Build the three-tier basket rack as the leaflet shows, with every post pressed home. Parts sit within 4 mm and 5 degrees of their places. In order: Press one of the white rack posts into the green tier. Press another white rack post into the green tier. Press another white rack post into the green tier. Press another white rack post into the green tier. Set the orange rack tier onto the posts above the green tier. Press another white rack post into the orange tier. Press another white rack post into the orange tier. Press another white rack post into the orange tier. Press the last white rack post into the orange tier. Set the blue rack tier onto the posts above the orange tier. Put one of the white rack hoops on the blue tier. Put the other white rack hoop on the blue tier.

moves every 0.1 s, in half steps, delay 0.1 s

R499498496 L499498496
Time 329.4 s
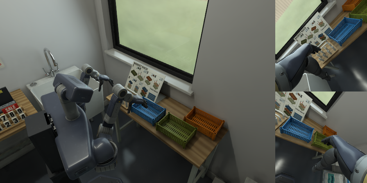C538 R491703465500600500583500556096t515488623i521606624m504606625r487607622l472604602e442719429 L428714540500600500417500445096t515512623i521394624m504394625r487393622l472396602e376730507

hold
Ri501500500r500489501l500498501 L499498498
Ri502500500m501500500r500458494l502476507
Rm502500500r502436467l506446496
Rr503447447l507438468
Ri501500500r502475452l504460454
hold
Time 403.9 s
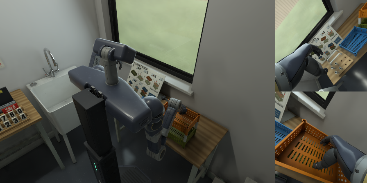C538 R564731478493599508569499572075t515501625i524591626m506592625r490541566l478539559e521731402 L448687569500600500410500456050t515486624i524422626m506419625r490460566l479461559e397696523

R521438471t501509500i499496500m500496500r500500498l501500499 L494522502500536500500t500492500i500506500m500505500e502504501
R538450445498500499500t500491499i500505500m500505500r500500502l500500502 L495532504500532500500t500498500i500503500m500505500e503510497
R550470427r500500501l500500501 L496558501500522500500t500497500e507528481
R555490417498500499500 L498588501500512500500t500496499i500504499m500504499r500500499e510548464
R560500412497502497500 L500604500t500498500i500501500m500501500e514556454
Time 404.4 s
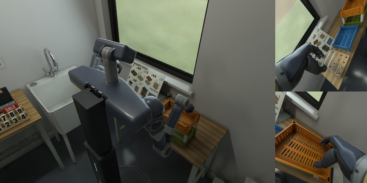C538 R573719466494600507569499572073t515503625i523591626m506591625r490540566l479539559e531729406 L447699571500600500402500482033t515478624i524430626m506430625r490460566l479461559e398699521

R562502413497502497500 L500606500e517556451
R561512416 L500606500e519552451
R557528417498502499500 L499604498e519546451
R554542422497502497500 L499604496e522542452
R552550429497500497500 L497602497e521536457
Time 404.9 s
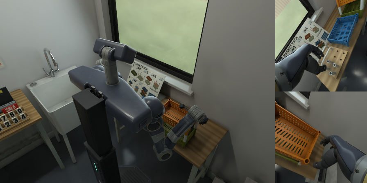C538 R590723443496600505570500571075t515501625i524592626m506592625r490540566l479539559e530729401 L447729571500600500402500483030t515476624i524430626m506430625r490460566l479461559e402713508

R550554429497500497500 L497594497
R552554427497502497500 L499580498
R551556425 L501562498
R552556427498502499500 L499546496
R550554429497502497500 L499526496
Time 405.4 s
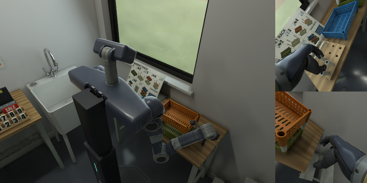C538 R605738423498600502570500571075t515501625i524592626m506592625r490540566l479539559e527730398 L447752571500600500401500483030t515476624i524430626m506430625r490460566l479461559e408721499

R545548433 L499508496
R536538444497500497500
R527530457
R514520471
R508512483499502498500
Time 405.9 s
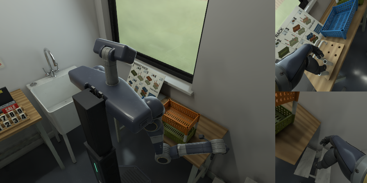C538 R615750408499600500571500571075t515501625i524592626m506592625r490540566l479539559e530729397 L447754571499600500402499483030t515476624i524430626m506430625r490460566l479461559e409722497

R504504493
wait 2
L499500498
R498500499
hold
L498498499
hold
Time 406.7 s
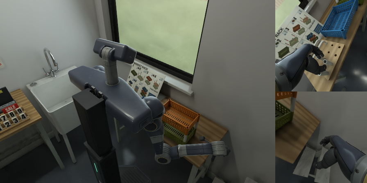C538 R616751407500600500571500570075t515501625i524592626m506592625r490540566l479539559e530729396 L446754571499600500402499483030t515476624i524430626m506430625r490460566l479461559e409722497

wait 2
L499516496
L499532496
L499538498
L499536498
L501526498
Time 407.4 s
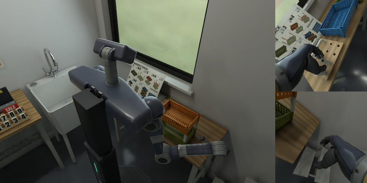C538 R616751407500600500571500570075t515501625i524592626m506592625r490540566l479539559e530729396 L446760570499600500402499483030t515476624i524430626m506430625r490460566l479461559e410723496

L499514498
L499504498
L499500498
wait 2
Lt500492500i500506500m500509500
Lt500489500m500511500
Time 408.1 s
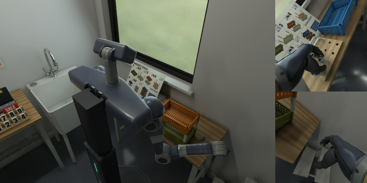C538 R616751407500600500571500570075t515501625i524592626m506592625r490540566l479539559e530729396 L447764570499600500402499483030t515476624i524430626m506430625r490460566l479461559e411724495

Lt500493500i500506500m500505500
Lt500496500i500506500m500504500
Lt500497499i500503499m500503499
Lt501491497i499505498m500506498r500499498l500500498
Lt501489496m500505497r500500497l501500497
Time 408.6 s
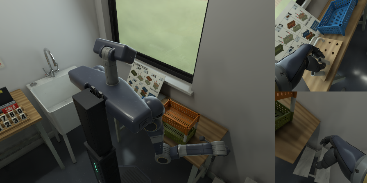C538 R616751407500600500571500570075t515501625i524592626m506592625r490540566l479539559e530729396 L447764570499600500402499483014t515468625i524439626m506439626r490460566l479461559e411724495

Lt501489496i499504498m500505497
L499494498t501488496i499505498m500506497r500500497l501499497
L499488498t501486495i499507498m500507497r500500497
L500476500t501484495i499508498m500509497l500500498
L500464500t501483494i499509497m499509496r500500497l500500498e486492510
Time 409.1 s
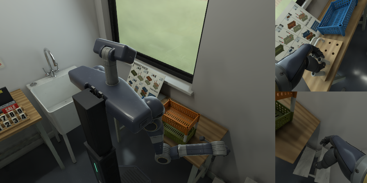C538 R616751407500600500571500570075t515501625i524592626m506592625r490540566l479539559e530729396 L447763570499600500402499483011t516466623i524439625m506439625r490460561l479460555e411724495

L505456494t501482494m499510496l500500498e488492508
L515456487i498509497r500499497l500499498
L535460475499502498500l500499498
L555466461499504498500
L571466450500504500500t500483494r499499499l500499499
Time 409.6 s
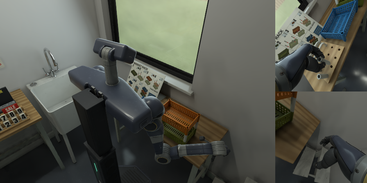C538 R616751407500600500571500570075t515501625i524592626m506592625r490540566l479539559e530729396 L451752568500600500401500483010t516465624i524439625m505440625r490459558l479459552e410723496

L578462444500504500500
L579460444500506500500
L580460446499506498500t501484494m500509496r500499499e513504502
L579458448499504498500e509500510
L579456448499504498500e512496519
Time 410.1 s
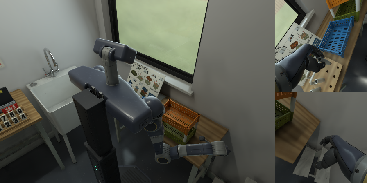C538 R616751407500600500571500570075t515501625i524592626m506592625r490540566l479539559e530729396 L472742554500600500401500488010t515465624i524439625m505440625r490458557l478458551e416726493

L579456448499504498500e512494528
L578458446499504498500
L578456446499506498500
L582456445
L582456445499504498500
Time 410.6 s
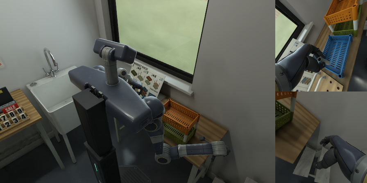C538 R616751407500600500571500570075t515501625i524592626m506592625r490540566l479539559e530729396 L495730539501600500400501492010t515465624i524439625m505440625r490458556l478458551e420724502

L580456446499506498500
L578456446
L580458446501504498500e557464561
L581458443501504498500e567460558
L581456443499504498500e577458551
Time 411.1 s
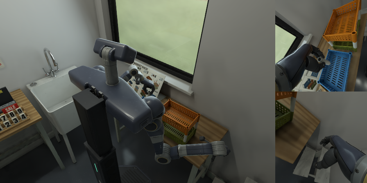C538 R616751407500600500571500570075t515501625i524592626m506592625r490540566l479539559e530729396 L515719526501600500400501496010t515465623i524439625m505440625r490458556l478458551e432716519

L579456444499504498500e584456540
L579458444499506498500e587454529
L579464444e586456517
L581474443499504498500
L583484443499506498500
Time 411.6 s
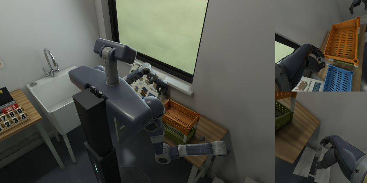C538 R616751407500600500571500570075t515501625i524592626m506592625r490540566l479539559e530729396 L541707509501600500400501501010t515465623i524439625m505440625r490458556l478458551e456703529

L583490443
L585496442501504496500t500484494r500499499
L585500442501506496500
L585500442499506498500e568464470
L588498443499504498500
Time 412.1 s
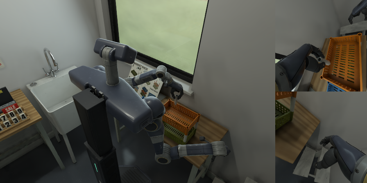C538 R616751407500600500571500570075t515501625i524592626m506592625r490540566l479539559e530729396 L565705492502600500400502506010t515465623i524439625m505440625r490457556l478458551e478694524

L588500443501504498500
L583504443501504496500
L579504448501504496500
L570502455499504498500
L556500465499504498500
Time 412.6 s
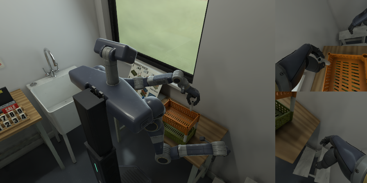C538 R616751406500600500571500570075t515501625i524592626m506592625r490540566l479539559e530729396 L590705476503600500401503510010t515465623i524439625m505440625r490457556l478458551e497684510

L543498475
L527498486501502498500
L511498495
L502498499
L498498501499500498500
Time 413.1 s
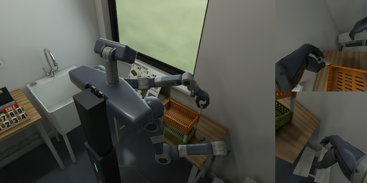C538 R616751406500600500571500570075t515501625i524592626m506592625r490540566l479539559e530729396 L601705470503600500401503512010t515465623i524439625m505440625r490457556l478458551e504678501

hold
hold
hold
hold
L492498502
hold
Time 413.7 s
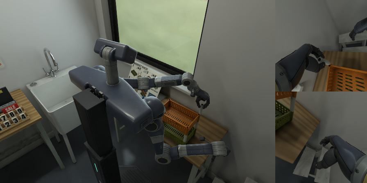C538 R616751406500600500571500570075t515501625i524592626m506592625r490540566l479539559e530729396 L601705470504600500401504512010t515465623i524439625m505440625r490457556l478458551e504678501

hold
hold
L498500501
L497502505
L496504507
L496504509
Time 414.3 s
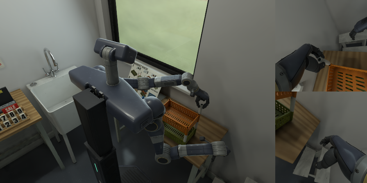C538 R616751406500600500571500570075t515501625i524592626m506592625r490540566l479539559e530729396 L601705471504600500401504512010t515465623i524439625m505440625r490457556l478458551e503679501

L496504509
L496506509498500501500
L497508505
L496508501e501496504
L496508499
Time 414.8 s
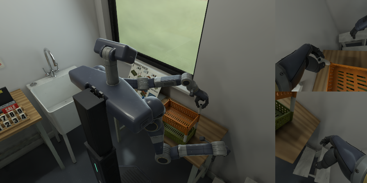C538 R616751407500600500571500570075t515501625i524592626m506592625r490540566l479539559e530729396 L601708472503600499401503512010t515465623i524439625m505440625r490457556l478458551e503680502

L496508501
L496510499
L496512501
L496514501
L496518501
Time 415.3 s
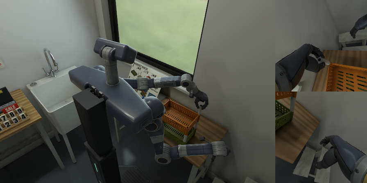C538 R616751406500600500571500570075t515501625i524592626m506592625r490540566l479539559e530729396 L601709472504600499401504512010t515465623i524439625m505440625r490457556l478458551e502680503

L496512499
L494510500
L494514502
L496498501500500500500
L494498502501500502500
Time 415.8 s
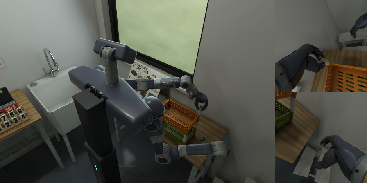C538 R616751406500600500571500570075t515501625i524592626m506592625r490540566l479539559e530729396 L601712472504600499401505512010t515464623i524439625m505440625r490457556l478458551e502682503

Lt499484494i498510497m500510495
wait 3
Lt500488496i499507498m500508497
L496500501501500502500t500496499i500503499m500503499
Lt500501500i500499500m500499500
Lt500502500i500498500m500498500
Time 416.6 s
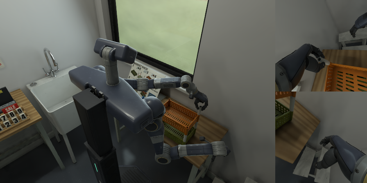C538 R616751406500600500571500570075t515501625i524592626m506592625r490540566l479539559e530729396 L601712473504600499401504512010t515465623i524439625m505440625r490457556l478458551e502681503

Lt500503500i499497500m500497500
Lt500504500i500496500m500496500
Lt500508500i500493500m500492500r500502504l500501501
Lt500507501i500493500m501493500l501502505
Lt500506501i500497500m501496500r500502507l500501504
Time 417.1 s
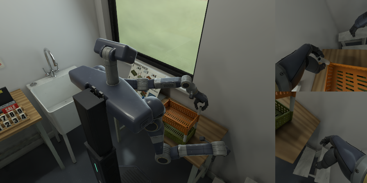C538 R616751407500600500571500570075t515501625i524592626m506592625r490540566l479539559e530729396 L601712473503600499401503512019t515469624i524434625m505436625r490457556l478458551e502681503

Lr500501505l500501503
L496494499r500500504l500500502
L496484499r500500502
L496470501r500500502l500500502
L492452502r500500502
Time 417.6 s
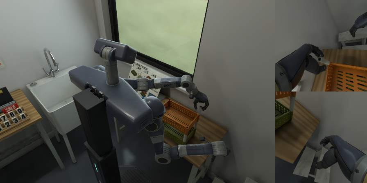C538 R616751407500600500571500570075t515501625i524592626m506592625r490540566l479539559e530729396 L601711473503600499401503512031t515476624i524430625m506430625r490459564l478460556e502681503

L482444509l500500502
L456460529500496500500r500500501
L427490550
L412516563500496500500l501501501e438548566
L411530565500494500500e430550562
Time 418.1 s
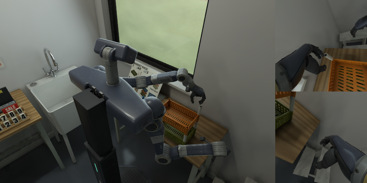C538 R616751406500600500571500570075t515501625i524592626m506592625r490540566l479539559e530729396 L592701479503600500401503511031t515476624i524430625m506430625r490459566l478460559e498681510

L412534563499494502500
L413534560499496502500
L415534560501496502500
L415534560501496502500
L416532562501496502500
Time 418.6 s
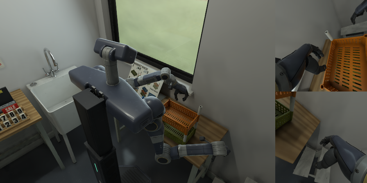C538 R616751406500600500571500570075t515501625i524592626m506592625r490540566l479539559e530729396 L569710496503600500400503505031t515476624i524430625m506430625r490460566l479461559e477696523

L414530562501496502500e417538514
L412530563501494502500e415536508
L411530561499494502500e414538498
L411532559499496502500
L413532560501496502500
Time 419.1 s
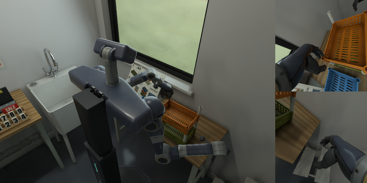C538 R616751407500600500571500570075t515501625i524592626m506592625r490540566l479539559e530729396 L545719513503600499400503500031t515476624i524430625m506430625r490460566l479461559e453708525

L415532560501496502500
L416532562501496502500
L416532562501494502500
L415532560501494502500e441518463
L415532560501496502500
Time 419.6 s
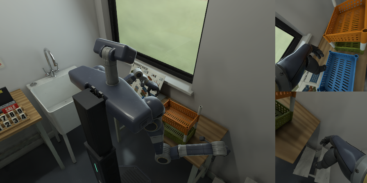C538 R616751407500600500571500570075t515501625i524592626m506592625r490540566l479539559e530729396 L524727529502600500400502497031t515476624i524430625m506430625r490460566l479461559e432718515

L413532560501496502500
L411532559501494502500
L411530559501494502500
L413530560501496502500
L416530562499496502500e472498489
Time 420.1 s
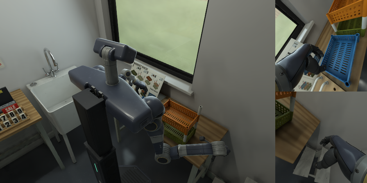C538 R616751407500600500571500570075t515501625i524592626m506592625r490540566l479539559e530729396 L501736546502600500400502491031t515476624i524430625m506430625r490460566l479461559e420723504

L414528562499494502500e472494498
L414526562501494502500e475492499
L416528562500496500500e476490503
L416530564500496500500e478488511
L416534564501494502500e479486514
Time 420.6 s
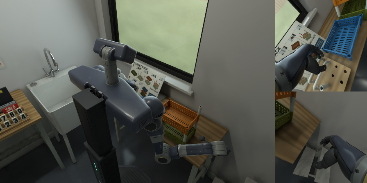C538 R616751407500600500571500570075t515501625i524592626m506592625r490540566l479539559e530729396 L477744563501600500401500487031t515476624i524430625m506430625r490460566l479461559e413721502

L421536558502494501500e480484516
L438546545
L457554531500498500500
L479552512501498502500
L492542502
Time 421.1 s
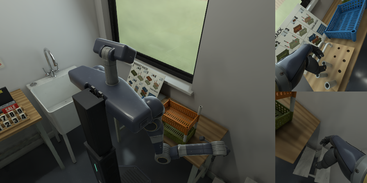C538 R616751407500600500571500570075t515501625i524592626m506592625r490540566l479539559e530729396 L457756578500600500401500483031t515476624i524430625m506430625r490460566l479461559e409718506

L499524496
L501508496
hold
hold
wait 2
L501498498
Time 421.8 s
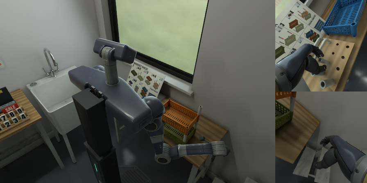C538 R616751407500600500571500570075t515501625i524592626m506592625r490540566l479539559e530729396 L455763579500600500402500482031t515476624i524430625m506430625r490460566l479461559e410719504

L503498497
hold
hold
Lt500498500i500501500m500501500
Lt500489500i500510500m500510500
Lt501494499i500502500m500502500
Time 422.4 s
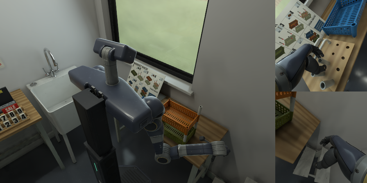C538 R616751407500600500571500570075t515501625i524592626m506592625r490540566l479539559e530729396 L456763579500600500402500482030t515476624i524430625m506430625r490460566l479461559e411720504

Lt500499500i500501500
Lt500496500i500505500m500505500
Lt501489497i499508498m500507498r500500499l500500499
Lt500499500i500501500m500501500r500501500l500499500
Lt500499500i500501500m500501500
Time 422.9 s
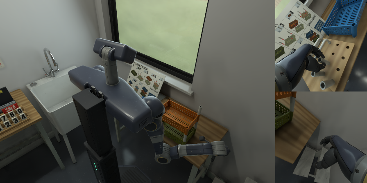C538 R616751407500600500571500570075t515501625i524592626m506592625r490540566l479539559e530729396 L456763579500600500402500482014t515467624i524439625m506438625r490460566l479461559e411719504

Lt500490498i499506499m500506499r500500499l500500499
Lt502478492i498512496m499512496r500500497l500500497
Lt503471487i498515494m499514493
L499494498t503475489i498512495m499512494r500500497l501499497
L499486498t502479491i498512496m500511495r500500497l501499498
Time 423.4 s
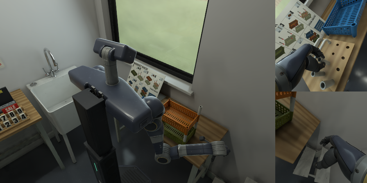C538 R616751407500600500571500570075t515501625i524592626m506592625r490540566l479539559e530729396 L456763579500600500402500482010t515465624i524440625m505439625r490460563l479460557e411719504

L498472501t502481493i498511497m500510496l501499498
L498460501t501482494i498510497r500500497l500500498
L504458493t501483494m500509496l500500498
L513458482499502498500t501484495i498508497m500508497r500499497l500500498
L529460464499504498500t501486495m500507497l500499498
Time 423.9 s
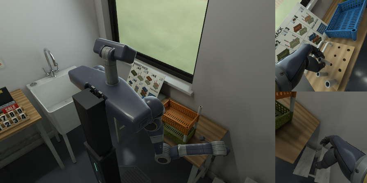C538 R616751407500600500571500570075t515501625i524592626m506592625r490540566l479539559e530729396 L457755578500600500402500482011t515465624i524440625m506439625r490460559l479460553e410719505

L545460445500508500500t501487496i499507498m500506498e503510482
L555460432500510500500r499499499e507512479
L562458428500508500500l500499499e513514482
L564458425498508499500t501488496i498506498e517512487
L564460425498510499500t500489496r500499499e518510491
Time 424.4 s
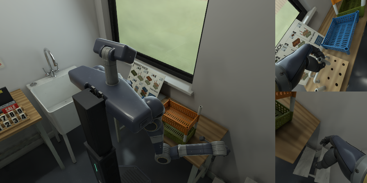C538 R616751407500600500571500570075t515501625i524592626m506592625r490540566l479539559e530729396 L471743562500600501401500489011t515466624i524440625m506439625r490459557l478458551e412722501

L562460428500510500500t500489497m500506498e517508495
L560460428499510498500i499506498r500498499e515506502
L559460429499510498500t501488496m500506497e514502506
L558460427498508499500e517500514
L559460425498508499500e519496522
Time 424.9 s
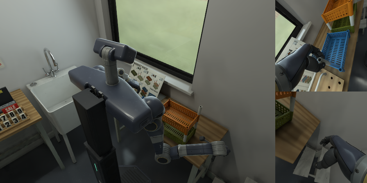C538 R616751407500600500571500570075t515501625i524592626m506592625r490540566l479539559e530729396 L488732542501600500400501499011t515466624i524440625m506439625r490457556l478458551e416724500

L561458424500510500500
L562456426500510500500t501487496i499507498
L562456428499510498500t501486496
L561456430499510498500
L559456429499508498500
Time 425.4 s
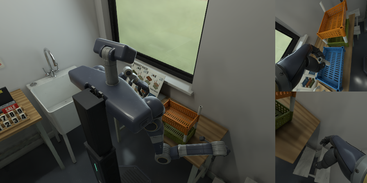C538 R616751407500600500571500570075t515501625i524592626m506592625r490540566l479539559e530729396 L506721522501600500400501508011t515466624i524440625m506439625r490457556l478458551e423721510

L560456426499508498500t501487496
L561454424499508498500e568460555
L561456424499510498500t500489497i499506498e577456551
L561458424499510498500e584458538
L561466424499510498500m500505498e588462523
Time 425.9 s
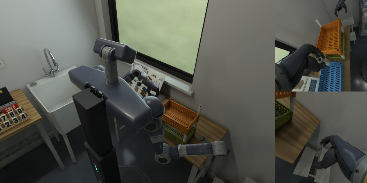C538 R616751407500600500571500570075t515501625i524592626m506592625r490540566l479539559e530729396 L524709502501600500401501516011t515466624i524440625m506439625r490457556l478458551e441711525

L562476426499510498500t501489496e584466509
L563486422499508498500t501490496i499505498e580472498
L563496417499510496500t501490497e579476485
L563500417499510498500t501489497
L564500419499510498500t501486496i498507498m500507497
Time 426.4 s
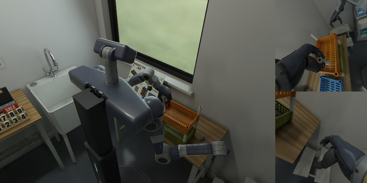C538 R616751407500600500571500570075t515501625i524592626m506592625r490540566l479539559e530729396 L542704480502600499403502526011t515466624i524440625m506439625r490457556l478458551e465701527

L567500420499510496500t502484495
L567500420499510498500t501485495
L565498421499510498500t501486495
L565498423499510496500t501487496e561468457
L561500430499508496500
